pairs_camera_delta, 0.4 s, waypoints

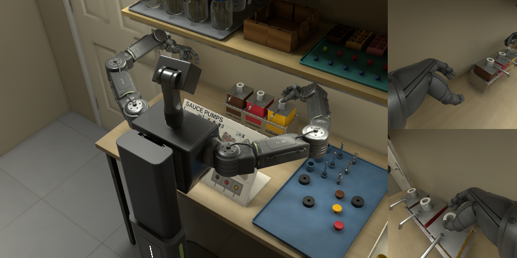R 393 -137 1906, -63 41 66, 30 -65 69, 33, tips 13 16 104, 20 62 106, 5 63 105, -8 34 55, -18 33 50. L -11 -314 2094, 44 89 11, -80 44 -42, 49, tips 13 -8 104, 20 -70 106, 5 -70 106, -8 -34 55, -18 -33 50. Base. Camera 1391, -6 -75 -66

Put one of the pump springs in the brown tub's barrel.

R: position x=+33 y=+18 z=-39 rotation rx=-1.8 ry=+4.2 rz=-2.6 grip=-2 thumb thumb_x=+0 thumb_y=+2 thumb_z=+0 index index_x=+0 index_y=+0 index_z=-1 middle middle_x=+0 middle_y=-1 middle_z=+0 ring ring_x=+0 ring_y=+0 ring_z=+0 little little_x=+0 little_y=+0 little_z=+0 | L: position x=+0 y=+0 z=+0 grip=-1 thumb thumb_x=+0 thumb_y=+1 thumb_z=+0 index index_x=+0 index_y=+0 index_z=+0 middle middle_x=+0 middle_y=+0 middle_z=+0 little little_x=+0 little_y=+0 little_z=+0 | base forward=+0 left=+0 turn_left=+0.0
